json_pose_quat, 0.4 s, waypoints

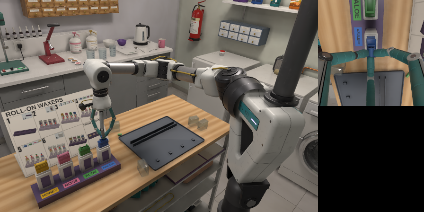R 506 -326 180, 0 0 -100, 3 -100 0, 6, tips 0 -11 199, 10 6 199, -5 2 197. Base. Camera 395 517 811, -13 -86 -49, -99 11 6
{"arm": {"position": [0.506, -0.326, 0.180], "rotation": [0.001, -1.000, -0.016, 0.002], "gripper": 0.006, "thumb": [0.000, -0.011, 0.199], "index": [0.010, 0.006, 0.199], "middle": [-0.005, 0.002, 0.197]}, "base": [0.000, 0.000, 0.000]}

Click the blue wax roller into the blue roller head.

{"arm": {"position": [0.506, -0.327, 0.178], "gripper": 0.000, "thumb": [0.000, -0.005, 0.197], "index": [0.002, -0.002, 0.195], "middle": [-0.003, 0.001, 0.196]}}
